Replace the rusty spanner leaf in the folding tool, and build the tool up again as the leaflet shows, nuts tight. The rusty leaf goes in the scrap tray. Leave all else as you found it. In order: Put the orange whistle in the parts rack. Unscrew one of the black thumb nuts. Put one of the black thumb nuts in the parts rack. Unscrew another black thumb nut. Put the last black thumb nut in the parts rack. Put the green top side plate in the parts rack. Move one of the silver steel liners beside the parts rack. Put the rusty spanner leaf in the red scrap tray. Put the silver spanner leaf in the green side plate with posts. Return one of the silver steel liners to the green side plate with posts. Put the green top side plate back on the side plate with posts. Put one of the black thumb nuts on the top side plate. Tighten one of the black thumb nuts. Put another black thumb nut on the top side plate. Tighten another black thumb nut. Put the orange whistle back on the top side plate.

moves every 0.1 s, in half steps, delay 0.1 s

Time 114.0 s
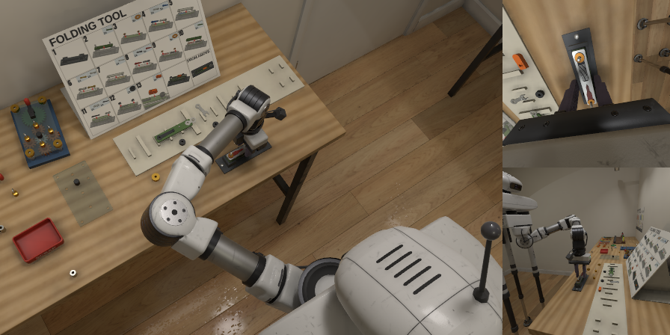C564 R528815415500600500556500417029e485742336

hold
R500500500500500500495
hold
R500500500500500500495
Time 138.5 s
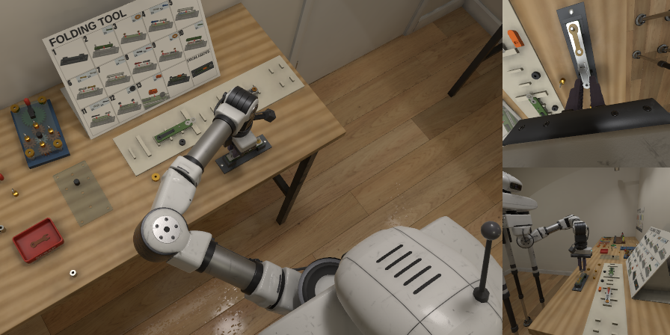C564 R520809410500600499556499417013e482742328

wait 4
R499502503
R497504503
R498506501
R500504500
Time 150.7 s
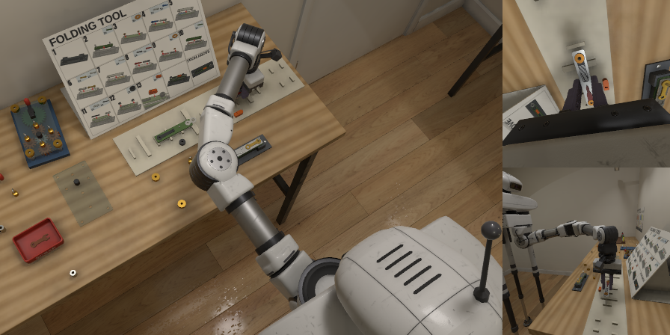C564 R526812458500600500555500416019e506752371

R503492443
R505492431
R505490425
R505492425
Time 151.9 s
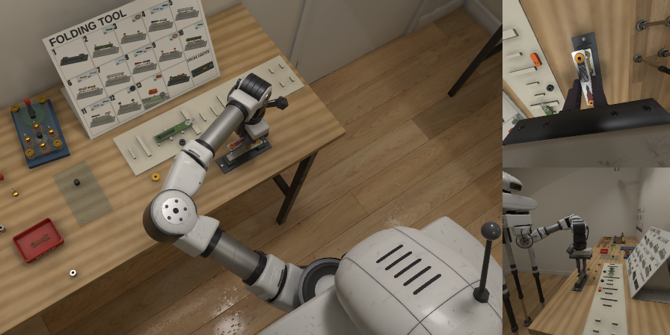C564 R528807417500600500556500417019e485741337

R500516489
R500514496
hold
R500502500
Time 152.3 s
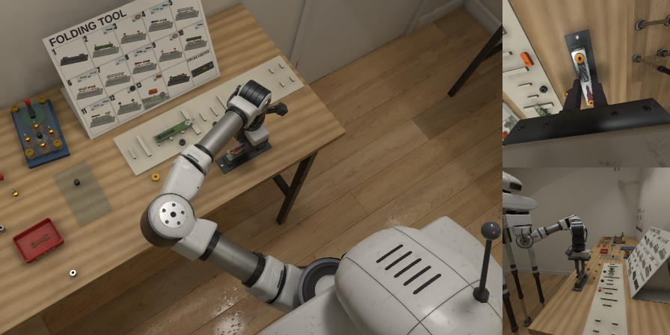C564 R528810415501600500556499417019e484742336

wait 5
R499502503
R499504503
R499506503
hold
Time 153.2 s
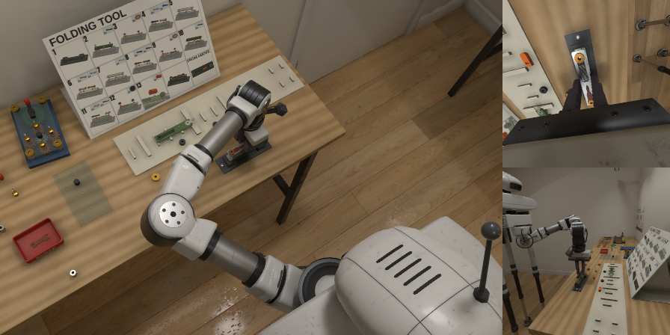C564 R528811416501600500556499417019e484743336

R500502500
R503502501
R501502502
R499502503
R498504501
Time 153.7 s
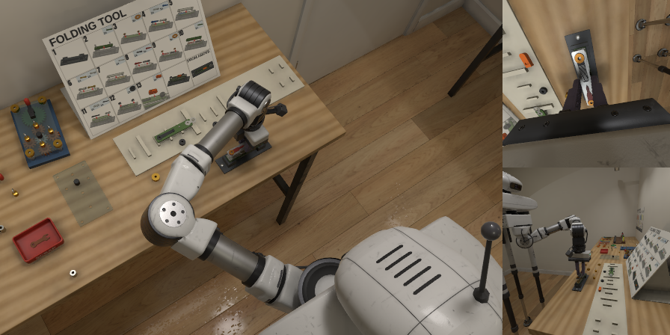C564 R528811416501600500555499417019e484743336

R497504499
R498506501
R501504502
hold
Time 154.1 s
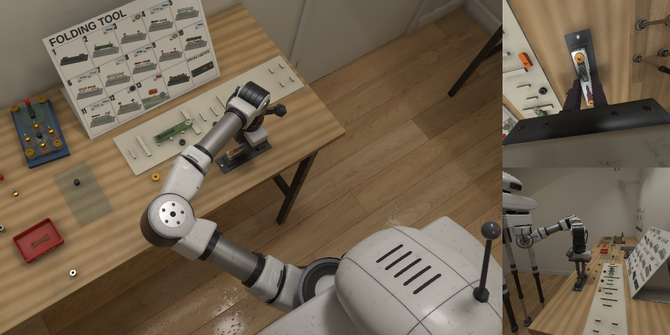C564 R528812416501600500555499417019e484743337

hold
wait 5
R500502500
R499504498
R501504497
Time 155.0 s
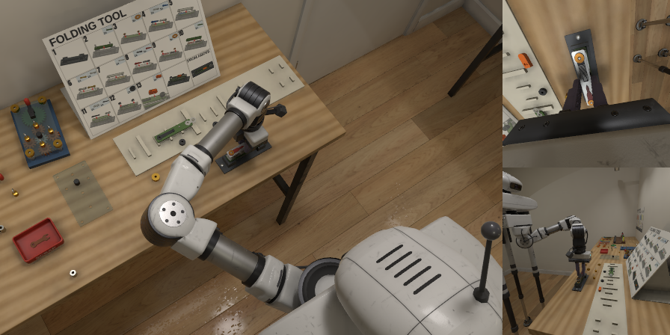C564 R528812416501600500555499417019e484743337

R501504497
R500504500
R499502503
R501500502
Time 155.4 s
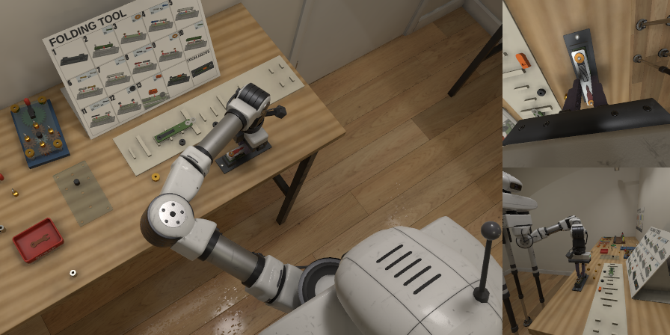C564 R528813415501600500556499417019e484744336

R502500499
R500500500
R496500501
R500502500
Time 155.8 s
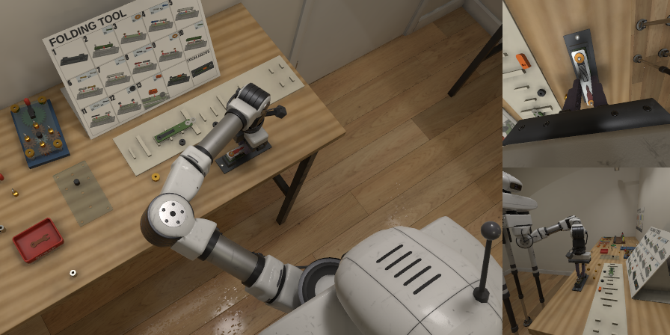C564 R528813416501600500555499417019e484744336

R504502499
R503502501
R499500503
R498500501
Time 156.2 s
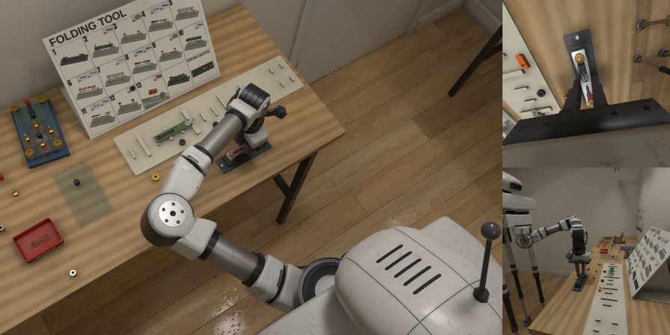C564 R528813416501600500556499417019e484744337

R499502498
R499502498
R498502501
R498502501
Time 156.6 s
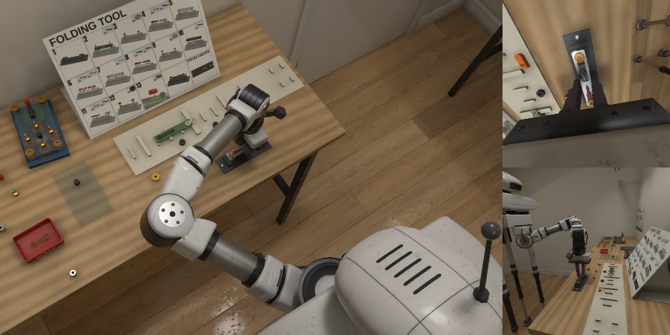C564 R528814415501600500556499417019e484744336

R499502498
R500502500
hold
R501502502
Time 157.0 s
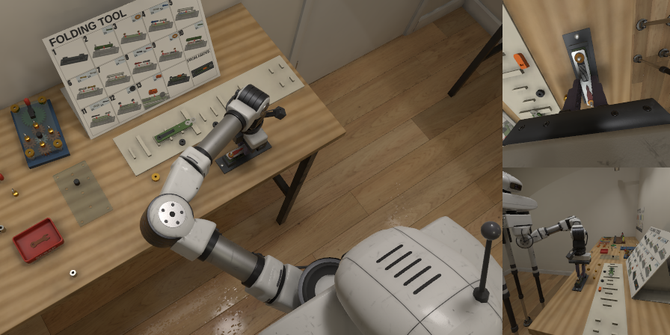C564 R528814415501600500556499417019e484744336

hold
hold
hold
R498502501
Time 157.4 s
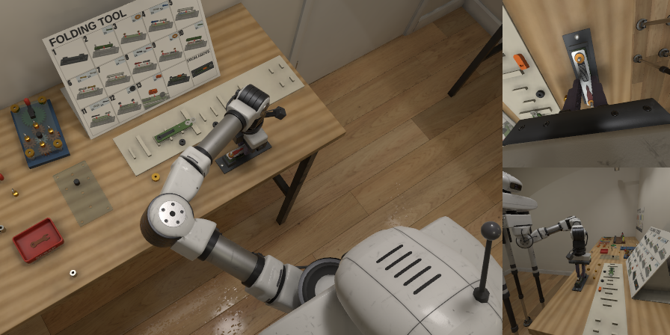C564 R528814415501600500555499417019e484744337

R498504501
R500506500
R500506500
R500504500
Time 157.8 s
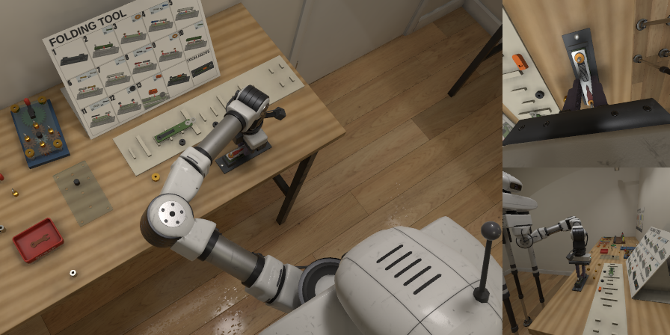C564 R528815415501600500555499417019e484745337

hold
hold
R500504500500500500515
R500504500500500500510
hold
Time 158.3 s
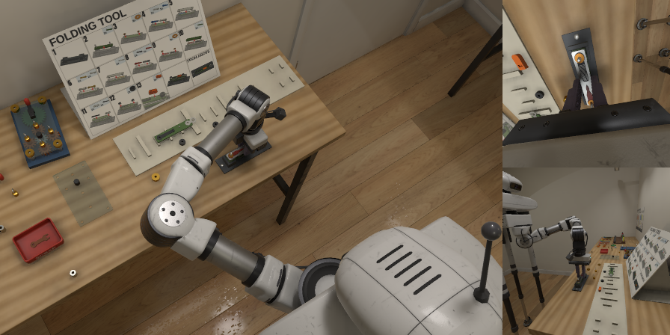C564 R528815415500600500555500417019e484745337

hold
hold
hold
hold
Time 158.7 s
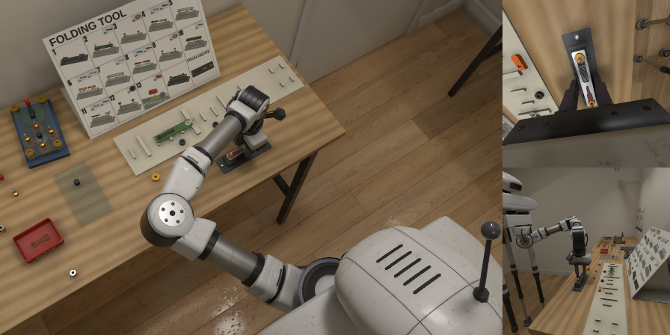C564 R528816415500600500556499417029e484745337

hold
R500488500
R498476501
R484466504500500500505
R469464508
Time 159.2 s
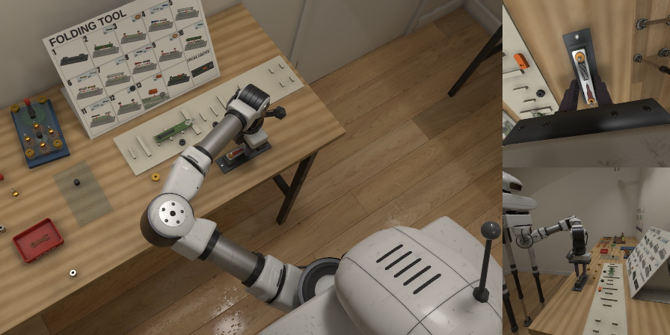C564 R528813415500600500555499417029e484744336

R442476516
R419490523
R401498526
R391500528500500500497
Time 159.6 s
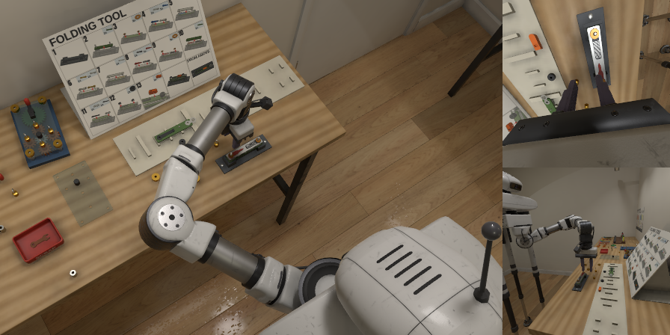C564 R516808419501600500555499417034e483743334

R384498533
R385496535
R400496531
R419500523
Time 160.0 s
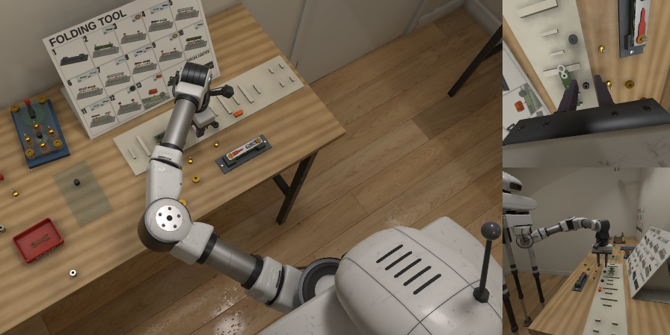C564 R492807426501600499555499417031e483746335

R445514513
R468532506
R488536503
R500528500501500502500
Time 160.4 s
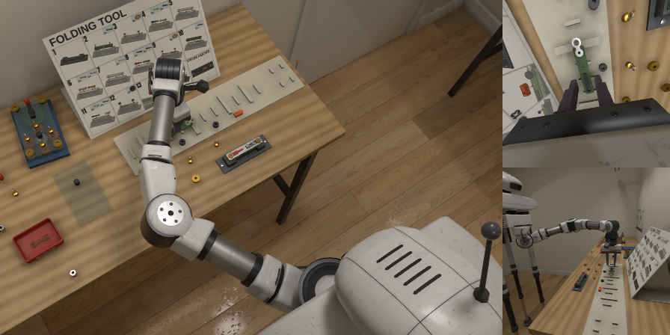C564 R478812429501600499555499417031e483751338

R503514501
hold
R500500500
hold
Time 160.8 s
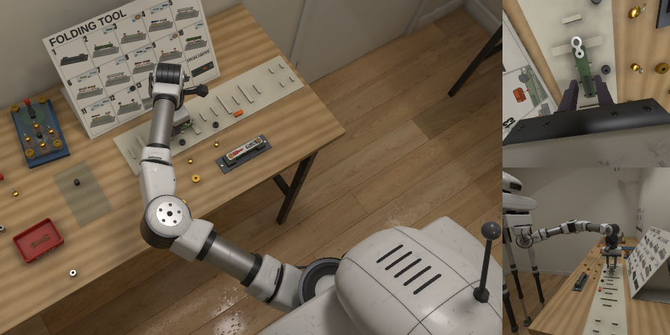C564 R479814429500600500555500417031e483751338

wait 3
R501506502
R501514504
R501522502
R503526501
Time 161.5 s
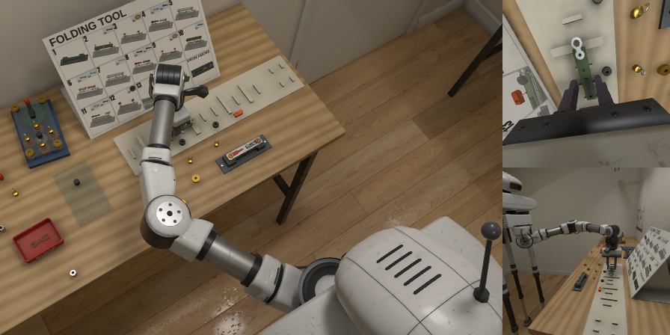C564 R479816429500600500555499417031e483752338

R501522502
R501514504
R501506502
hold
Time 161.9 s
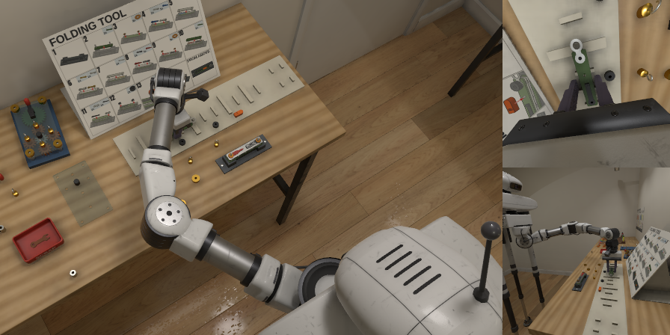C564 R479820430500600500555500417031e483754339

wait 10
R503500501
hold
hold
hold
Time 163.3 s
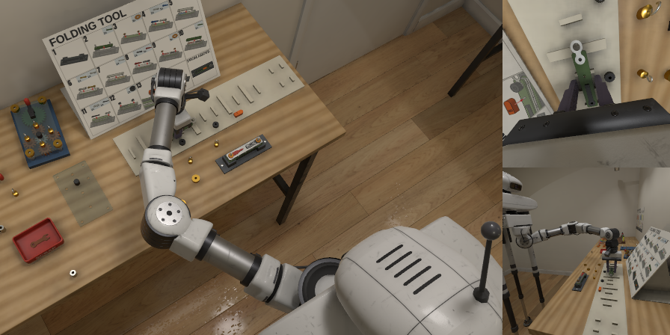C564 R479820430500600500555500417031e483754339

hold
hold
hold
R500500500500500500495
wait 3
R500500500500500500495
hold
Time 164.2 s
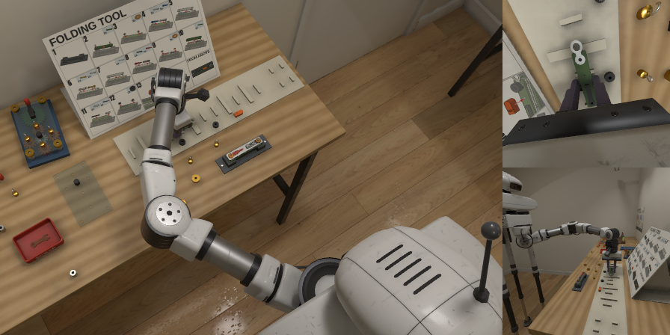C564 R479820430500600500555500417026e483754339

R500500500500500500495
hold
R500500500500500500495
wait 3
R499494498
R499488498
